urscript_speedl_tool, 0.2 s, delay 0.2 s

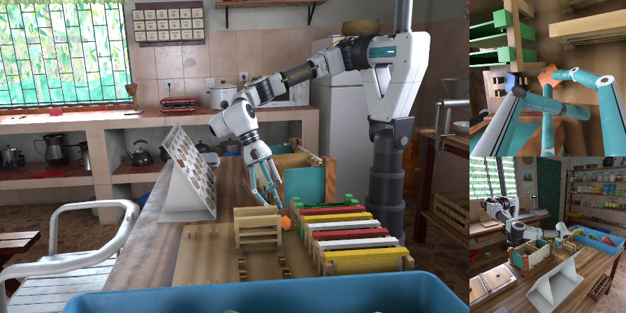R 115 415 956, 36 90 -26, -75 44 50, 40, tips 0 53 154, 12 7 200, -11 7 200. Base. Camera 496, -1 26 97, 100 4 0

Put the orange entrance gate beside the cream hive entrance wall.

speedl(in_tool([-0.048, -0.021, 0.022, -0.63, 0.05, -0.02]), a=5)
rq_move(196)
set_thumb([0.000, 0.000, 0.000])
set_index([0.000, 0.000, 0.000])
set_middle([0.000, 0.000, 0.000])
set_base([0.000, 0.000, 0.00])
